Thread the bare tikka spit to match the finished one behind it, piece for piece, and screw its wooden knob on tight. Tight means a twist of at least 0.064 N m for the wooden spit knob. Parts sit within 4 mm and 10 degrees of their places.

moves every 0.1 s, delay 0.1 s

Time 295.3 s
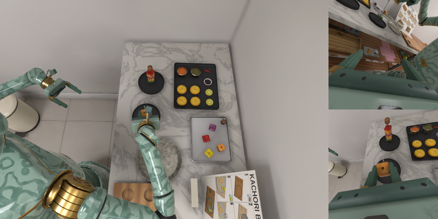C567 R481716340489563577599500514031e502703230 L386744368583533455469461414110e282718349

R498501513
R497500513
R497500513
R497500513
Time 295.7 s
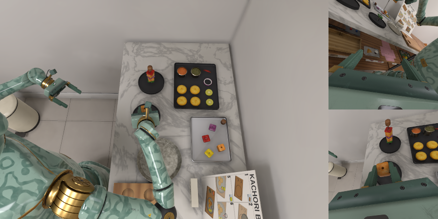C567 R481716345489563576599500514031e502705236 L386744368583533455469461414110e282718349

R498501513
R498501512
R498501509
R498502505
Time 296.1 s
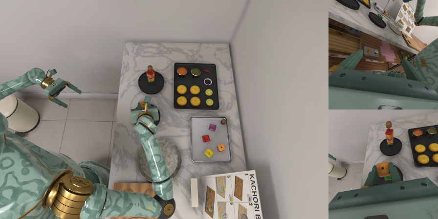C567 R480717350489564576599500514031e501709242 L386744368583533455469461414110e282718349

R499504502
R500506500
R500506500
R500506500
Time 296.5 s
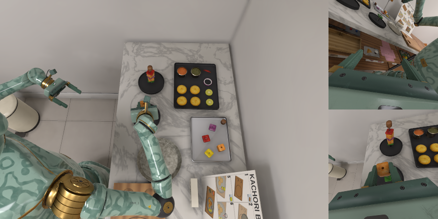C567 R479719351489563577599500514031e501710244 L386744368583533455469461414110e282718349

R500506500
R500505499
R499503499
hold
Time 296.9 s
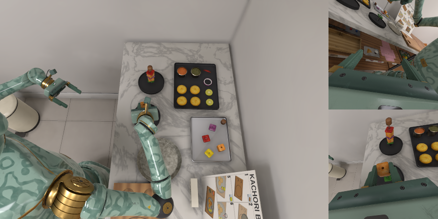C567 R480721351489563577599500514031e500712243 L386744368583533455469461414110e282718349

hold
hold
R500506500e496506499
R500514500e493510497
R500521500e492511495
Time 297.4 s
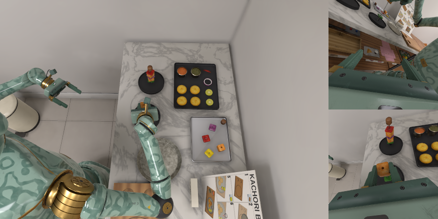C567 R479723351489563577599500514031e499713243 L386744368583533455469461414110e282718349

R500525499e491512494
R500527499
R500526500
R500525500
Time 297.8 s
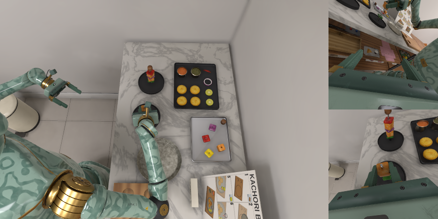C567 R479733351489563577599500514031e495718240 L386744368583533455469461414110e282718349

R500524499
R499519499
R500513500
R500506500
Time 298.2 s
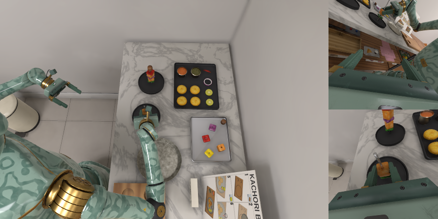C567 R479743351489563577599500514031e492722238 L386744368583533455469461414110e282718349

R500501500500500500516
hold
hold
R500500499
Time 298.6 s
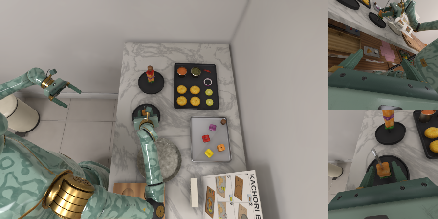C567 R479744351489563577599500514047e492722238 L386744368583533455469461414110e282718349

hold
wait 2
R501495494e500498495
R502490487e504492487
R504484477e509482478
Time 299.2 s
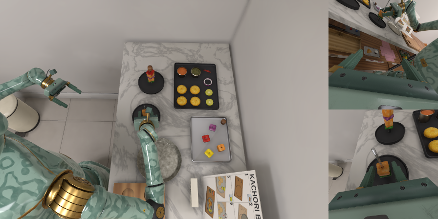C567 R480743350489563577599500514047e492721237 L386744368583533455469461414110e282718349

R509479472500501500500e512474472
R518480475500504500500e511473473
R527484482500509500503e507479480
R531490491500514500500e501491490
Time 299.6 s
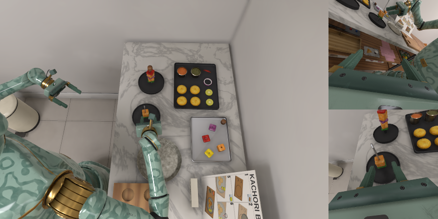C567 R485735339493563577600500510047e496712227 L386744368583533455469461414110e282718349

R531494498500517500500e497503498
R531496501500519500500e495511504
R532497501500520500500
R531497500500520500500
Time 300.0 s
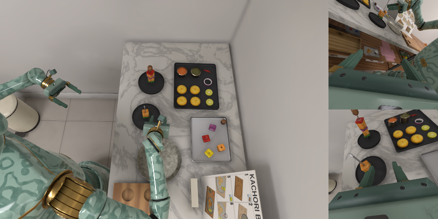C567 R499733338512563577599500485050e495711225 L386744368583533455469461414110e282718349

R531497499500519499500
R530496499500519499500
R530497500500520499500e495514516
R531497500500520500500e495515518
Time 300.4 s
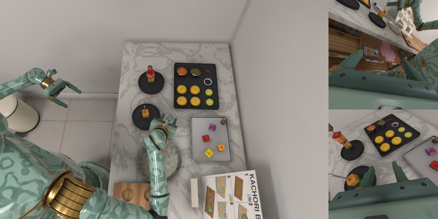C567 R512732338533563570591500458050e494715229 L386744368583533455469461414110e282718349

R530497499500519500500e496512519
R530496498500519499500e497510520
R530496498500519499500e496510522
R530497498500519499500
